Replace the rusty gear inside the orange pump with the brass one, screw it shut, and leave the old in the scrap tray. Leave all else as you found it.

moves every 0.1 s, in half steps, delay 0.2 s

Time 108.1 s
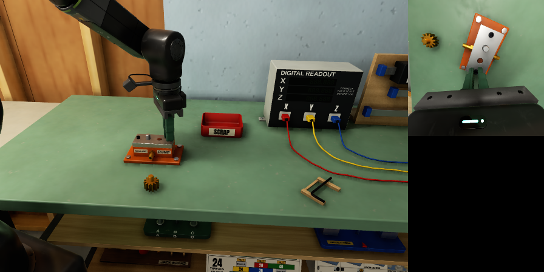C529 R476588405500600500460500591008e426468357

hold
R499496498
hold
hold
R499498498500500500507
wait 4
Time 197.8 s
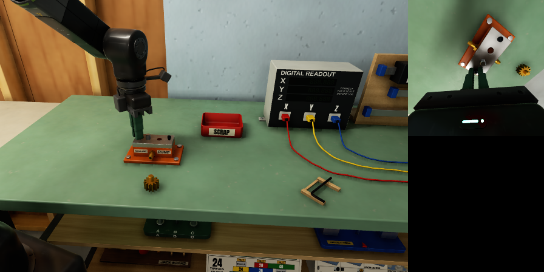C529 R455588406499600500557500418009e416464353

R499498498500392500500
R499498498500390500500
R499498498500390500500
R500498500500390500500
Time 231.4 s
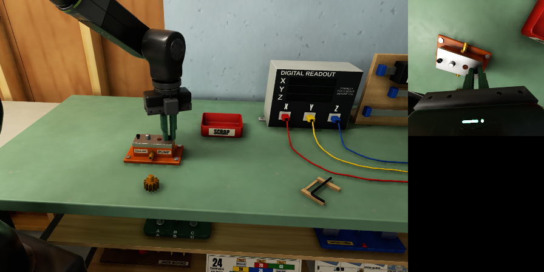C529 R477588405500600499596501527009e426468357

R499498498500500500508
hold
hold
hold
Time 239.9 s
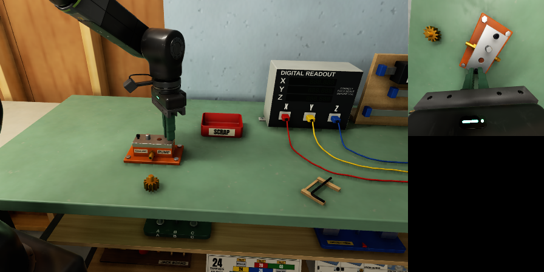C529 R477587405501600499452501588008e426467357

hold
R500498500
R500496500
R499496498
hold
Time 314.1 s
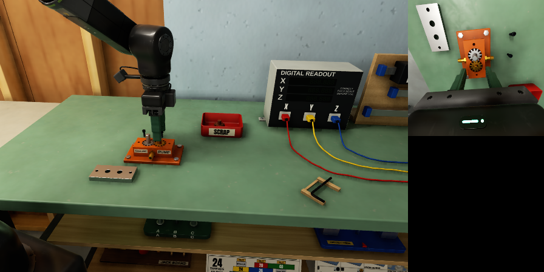C529 R470585406500600500506500600045e422466355

R485486486
R476484478
R469488471
R464498467
R461504464
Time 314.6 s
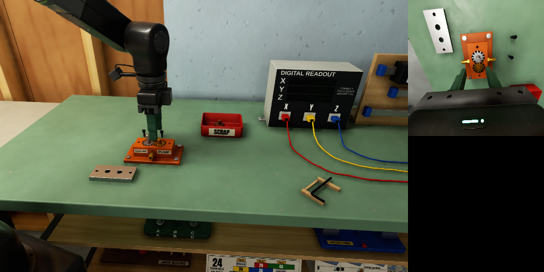C529 R467583403500600500506500600045e420464351

R461504464
R463504465
R463504465
R460504465
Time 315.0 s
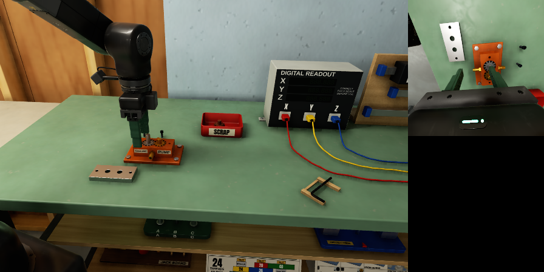C529 R459584396501600500506500600061e415462344

R461506467
R462510468
R467518472
R472526476
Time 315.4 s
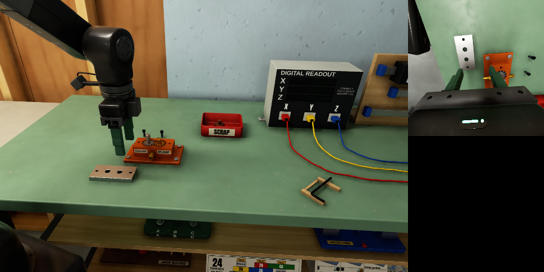C529 R451585388501600500506500600061e410460337

R482536481
R489542488
R494536495
R497524500
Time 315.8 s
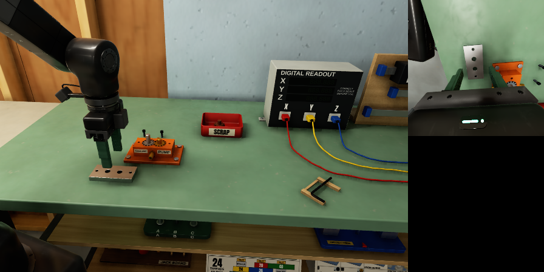C529 R445590383501600500506500600061e409460337

R498510501
hold
hold
hold
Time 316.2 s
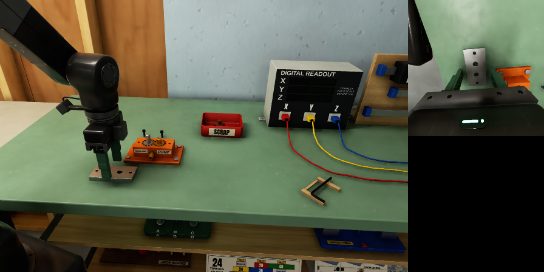C529 R444596383500600500506500600061e411461342

hold
R500500500
R503500500
hold
R500500500
hold
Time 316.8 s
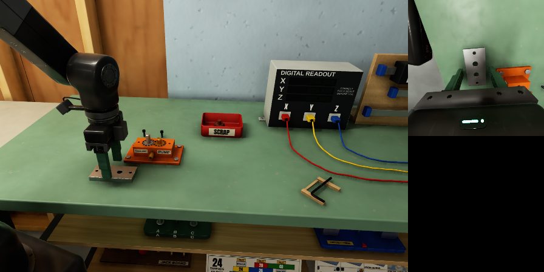C529 R444596383500600500506500600061e411461342

hold
R500502500
R500506500
R500510500
R502512499
R500514497
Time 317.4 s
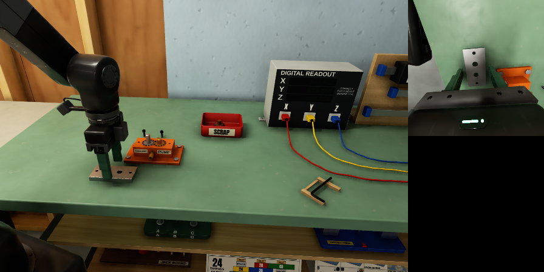C529 R444597383500600500506500600061e411461343

R500514497
R499510498
R499504498
R499502498
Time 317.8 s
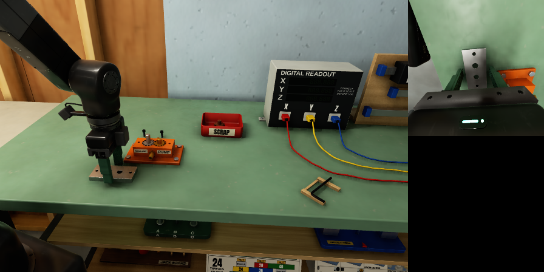C529 R445600383500600500506500600061e413462347

hold
hold
hold
R500498500500500500460
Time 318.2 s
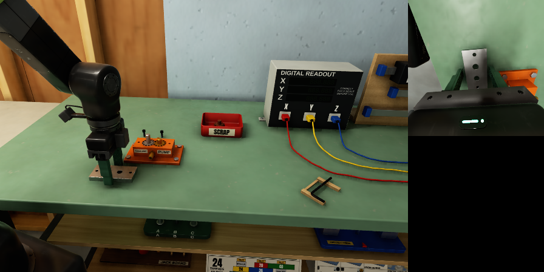C529 R445601383500600500506500600061e413462347

R500498500500500500460
R500500500500500500460
hold
R499500498500500500490
R499500498500500500490
R499500498500500500490
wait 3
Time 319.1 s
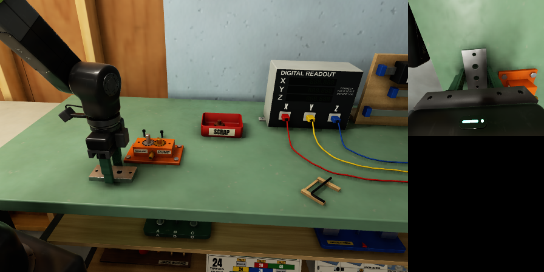C529 R445601383500600500506500600050e413462347

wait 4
R500490500
R500476500
R500462500
R500454500
R504454505
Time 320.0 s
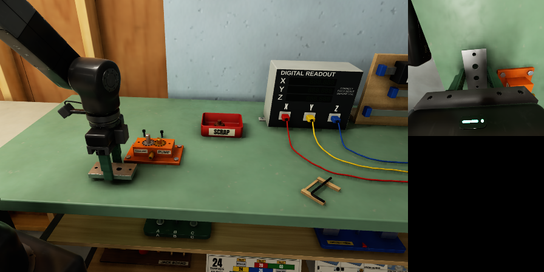C529 R445597383500600500506500600050e412461345

R508456511
R517460520
R523462525
R527470527
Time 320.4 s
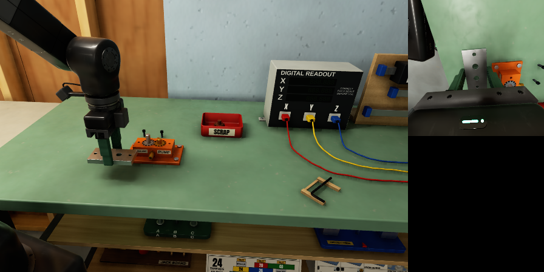C529 R446588384500600500506500600050e409460336

R527480530500498500500
R528488532
R532492534
R533496535
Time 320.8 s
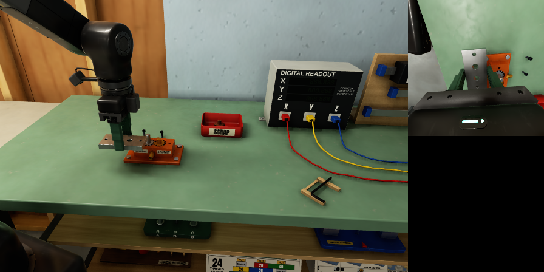C529 R452582391500600500505500600050e410460337

R533498535
R533498535
R533496535
R530498535
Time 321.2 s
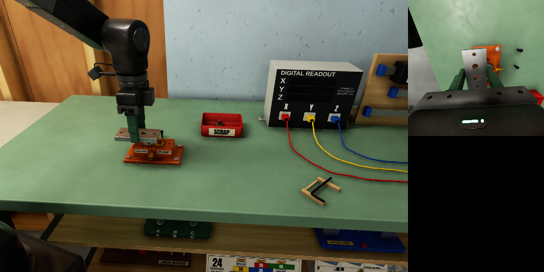C529 R459581398500600500505500600050e414461344

R525500531
R517506520
R507510507
hold
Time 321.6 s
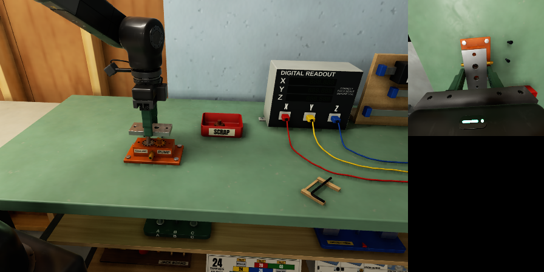C529 R466582406500600500505500600050e418464351

hold
hold
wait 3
R496498498
hold
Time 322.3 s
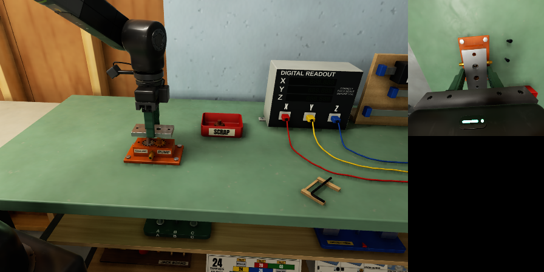C529 R466583406500600500505500600050e419465353

R499498498
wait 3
R500498497
R500500497
R500502497
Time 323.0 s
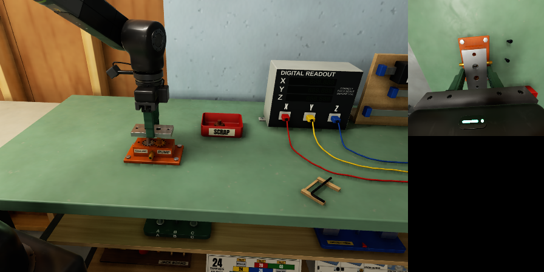C529 R466583406500600500505500600050e419465353

R499502498
R499502498
R498500497500500497500
hold
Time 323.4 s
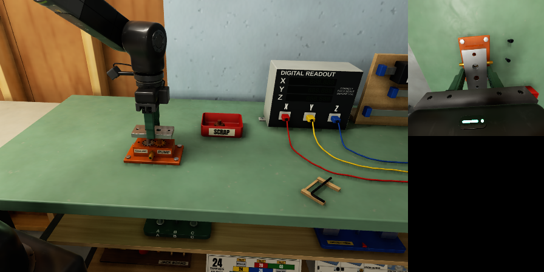C529 R466584406500600500505500600050e420465353

R499498498
hold
hold
hold
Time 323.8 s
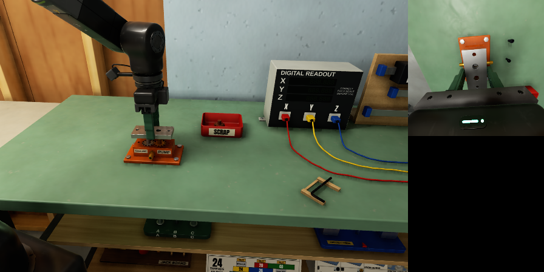C529 R466584406501600500505500600050e419465353

hold
R499500498500502503500
R497502500
R499502498
R499502498
R499504498
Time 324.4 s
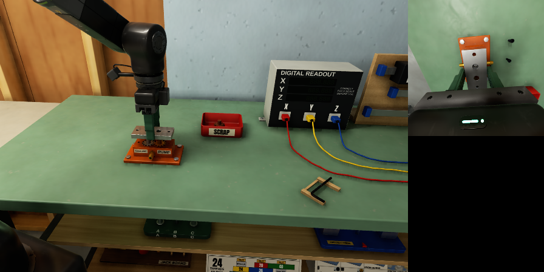C529 R466585406500600500506500600050e420465353

R499504498
R499502498
R499502498
R499504498
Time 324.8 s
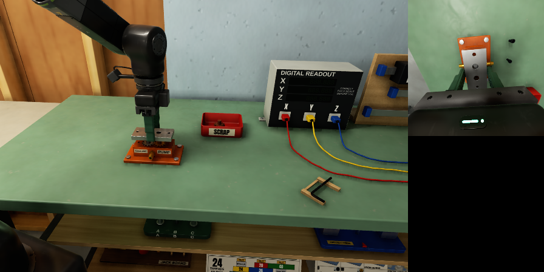C529 R466586406500600500506500600050e420465354

R499504498
R499502498
R499502498
R499504498
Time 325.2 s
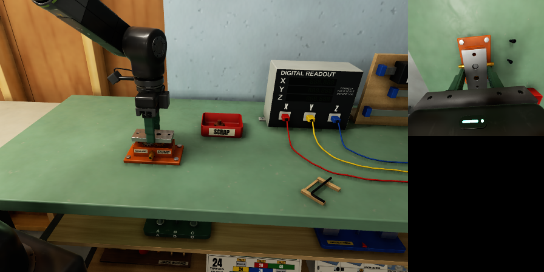C529 R466587406500600500506500600050e421465355

hold
R499502498
R499502498
R500502500
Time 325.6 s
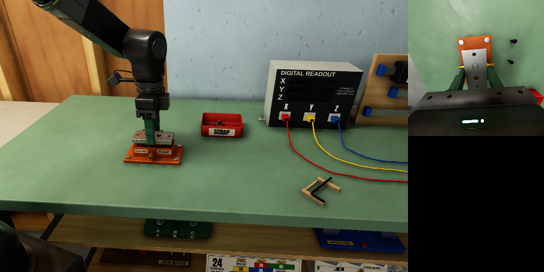C529 R466588406500600500506500600050e421466355

R499502498
R499504498
R499504498
R499504498
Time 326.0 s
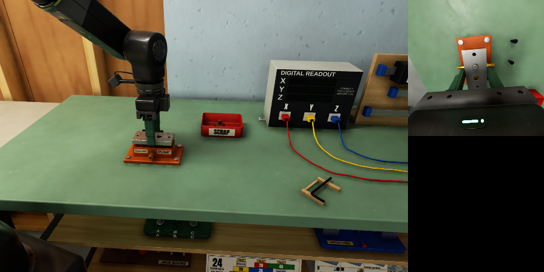C529 R466589406500600500506500600050e421466356

R499502498
hold
R499500498
hold
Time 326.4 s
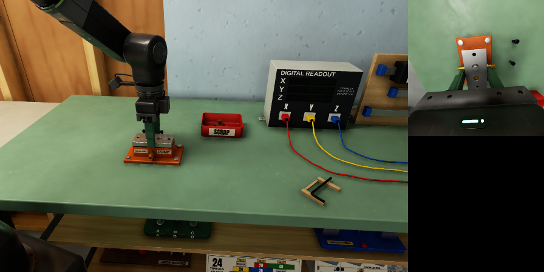C529 R466590406500600500506500600050e422466357

hold
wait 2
R500498500502500499500
hold
R499500498
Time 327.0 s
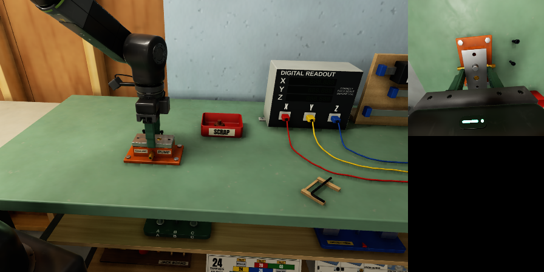C529 R466590406500600500506500600050e422466357

hold
R499500498
R499500498
hold
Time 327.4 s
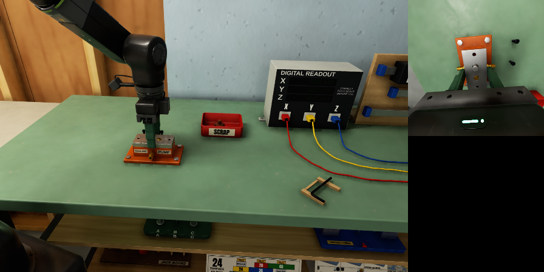C529 R466591406501600500506500600050e422466357

hold
R499500498500500500514
R499500498500500500510
hold
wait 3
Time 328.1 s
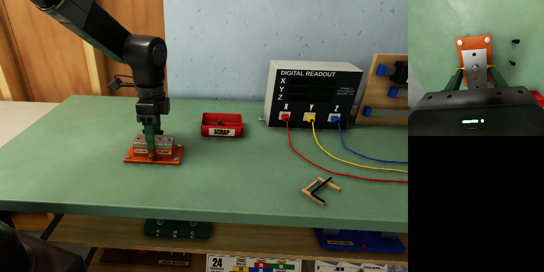C529 R466591406500600500506500600060e422466357

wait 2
R499492498
R499486498
R499478498
R499470498
R499468498
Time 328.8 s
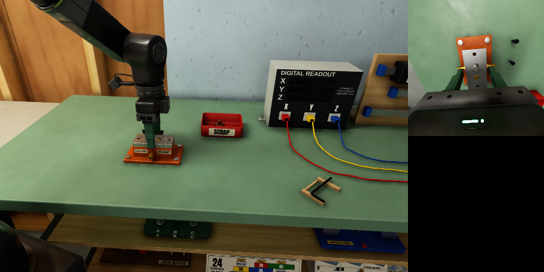C529 R466589406500600500506500600060e421466356

R498472501500498500460
R493484507500498500460
R488496518500498500460
R484500529500494500471
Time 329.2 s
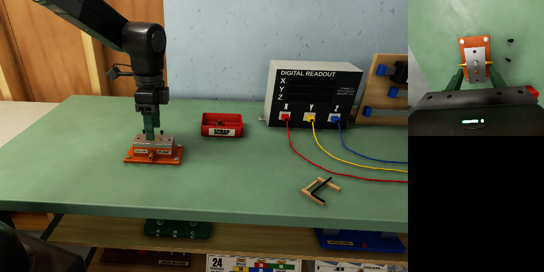C529 R466583406500600500506500600060e419464352

R480502537500492500500
R478502541500492500500
R477500544500494500500
R479500542500494500500
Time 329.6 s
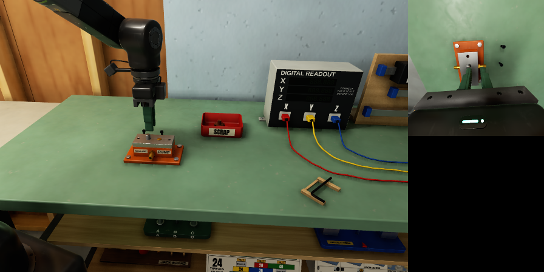C529 R463583412500600500502500600016e419465355

R478500541500492500500
R479504540500492500500
R481508538500494500500
R483516535500496500500
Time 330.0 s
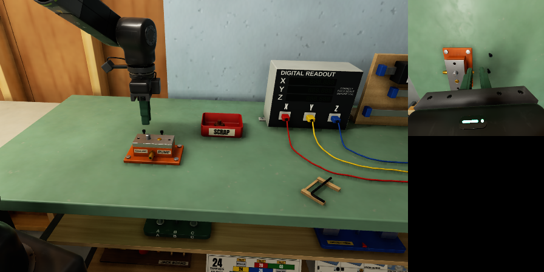C529 R458583422501600500497500600016e418467361

R484526529
R488534521
R492538513
R495530506
